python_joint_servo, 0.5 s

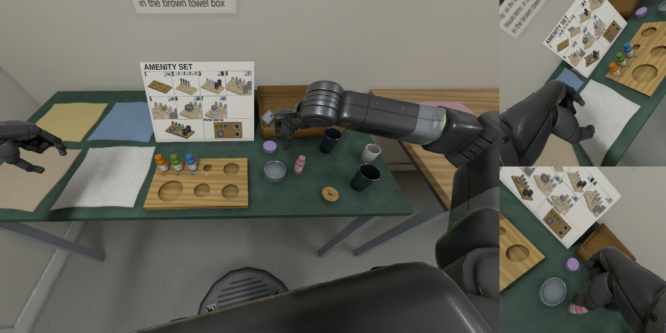R joints 78 56 -79 122 51 -76 65, 461 -199 173, 0 1 -100, 100 5 0, 27, tips 15 17 124, 15 76 125, 7 44 74, -10 40 66, -21 39 60. L joints 38 64 -12 95 83 -83 -20, 467 409 223, 0 0 -100, -82 57 0, 27, tips 15 -18 124, 16 -76 125, 6 -43 74, -10 -40 66, -21 -39 60. Torso joints 329. Base. Head -12 52. Camera 73 -15 593, 59 -13 -80, -21 -98 0
right.servo_j([1.360, 0.983, -1.375, 2.127, 0.888, -1.335, 1.130])
right.gripper.move(0.027)
right.move_thumb(0.015, 0.017, 0.124)
right.move_index(0.015, 0.076, 0.125)
right.move_middle(0.007, 0.044, 0.074)
right.move_ring(-0.010, 0.040, 0.066)
right.move_little(-0.021, 0.039, 0.060)
left.servo_j([0.660, 1.115, -0.209, 1.666, 1.452, -1.451, -0.356])
left.gripper.move(0.027)
left.move_thumb(0.015, -0.018, 0.124)
left.move_index(0.016, -0.076, 0.125)
left.move_middle(0.006, -0.043, 0.074)
left.move_ring(-0.010, -0.040, 0.066)
left.move_little(-0.021, -0.039, 0.060)
torso.move(0.329)
base.move(0.000, 0.000, 0.000)
head.move(-0.209, 0.909)

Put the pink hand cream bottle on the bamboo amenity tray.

right.servo_j([1.278, 1.174, -1.370, 2.135, 0.886, -1.193, 1.042])
right.move_ring(-0.010, 0.041, 0.066)
left.servo_j([0.660, 1.115, -0.209, 1.667, 1.451, -1.452, -0.356])
